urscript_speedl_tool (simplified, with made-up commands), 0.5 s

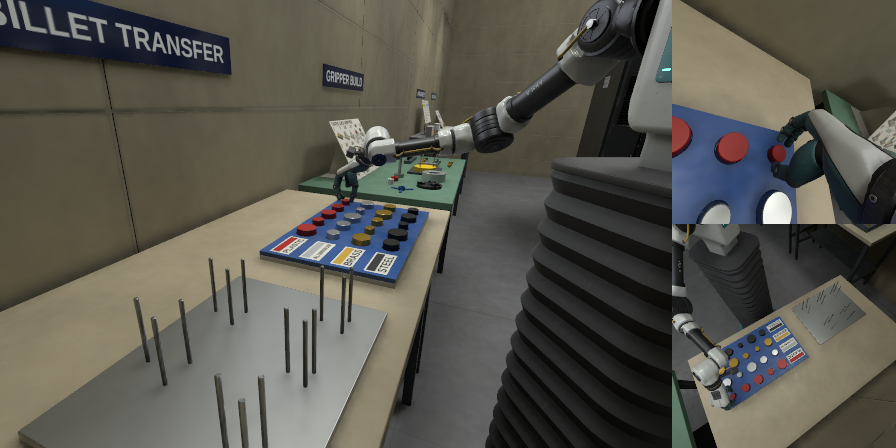R 42 304 1110, 0 100 0, -73 0 68, 31, tips 14 24 124, 24 69 125, 6 69 125, -10 42 56, -22 42 51. Base. Camera 339, 1 34 94, 100 -3 0

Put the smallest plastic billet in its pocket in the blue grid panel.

speedl(in_tool([0.068, -0.001, -0.169, 0.00, 0.00, 0.00]), a=5)
rq_move(117)
set_thumb([0.001, -0.006, 0.000])
set_index([0.000, 0.006, 0.000])
set_middle([0.000, 0.006, 0.000])
set_ring([0.000, -0.002, 0.010])
set_little([0.000, -0.004, 0.007])
set_base([0.000, 0.000, 0.000])
